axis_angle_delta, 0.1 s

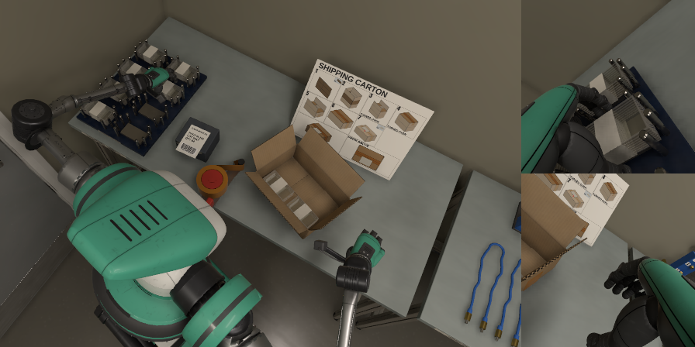R 431 -333 1059, 14 2 -99, 99 8 14, 62, tips 15 8 125, 21 86 125, 4 86 126, -13 86 122, -27 88 109. L 477 551 874, 20 6 -98, -95 -25 -21, 75, tips 15 -2 124, 24 -92 126, 6 -92 126, -10 -40 66, -21 -40 59. Base. Camera -2 -267 2122, 35 24 -91, 69 -72 8

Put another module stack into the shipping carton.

right gripper: 6.3; thumb: 0.0 0.0 0.0; index: 0.0 0.0 0.0; middle: 0.0 0.0 0.0; ring: 0.0 0.0 0.0; little: 0.0 -0.1 0.0
left position: 0.0 0.0 0.0; gripper: 6.6; thumb: 0.0 -0.5 0.0; index: 0.0 0.4 0.0; middle: 0.0 0.5 0.0; ring: 0.0 0.0 -0.1; little: 0.0 0.0 -0.1
base: 0.0 0.0 0.0
